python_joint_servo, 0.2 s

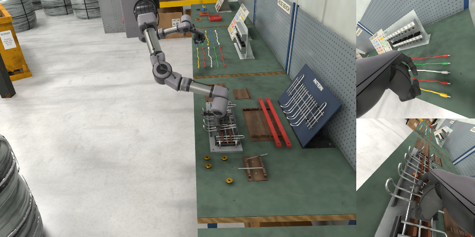R joints 4 47 63 86 -80 -100, 350 -538 42, 0 0 -100, 31 95 0, 11, tips 15 26 109, 22 61 110, 5 45 63, -12 43 56, -28 40 51. L joints -11 34 119 8 -77 46, 420 439 192, 0 0 -100, -86 -50 0, 2, tips 15 -34 108, 22 -59 109, 5 -43 74, -11 -40 66, -27 -38 60. Torso joints 637. Base. Camera 47 -1864 955, 6 85 -52, 99 -11 -7
right.servo_j([0.076, 0.823, 1.097, 1.508, -1.394, -1.745])
right.gripper.move(0.011)
right.move_thumb(0.015, 0.026, 0.109)
right.move_index(0.022, 0.061, 0.110)
right.move_middle(0.005, 0.045, 0.063)
right.move_ring(-0.012, 0.043, 0.056)
right.move_little(-0.028, 0.040, 0.051)
left.servo_j([-0.197, 0.590, 2.085, 0.133, -1.351, 0.808])
left.gripper.move(0.002)
left.move_thumb(0.015, -0.034, 0.108)
left.move_index(0.022, -0.059, 0.109)
left.move_middle(0.005, -0.043, 0.074)
left.move_ring(-0.011, -0.040, 0.066)
left.move_little(-0.027, -0.038, 0.060)
torso.move(0.637)
base.move(0.000, 0.000, 0.000)

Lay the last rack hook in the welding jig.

right.servo_j([0.121, 0.799, 1.063, 1.450, -1.445, -1.730])
right.gripper.move(0.000)
right.move_thumb(0.017, 0.039, 0.104)
right.move_index(0.021, 0.051, 0.105)
right.move_middle(0.005, 0.045, 0.064)
left.servo_j([-0.195, 0.590, 2.084, 0.133, -1.351, 0.808])
left.move_ring(-0.011, -0.041, 0.065)
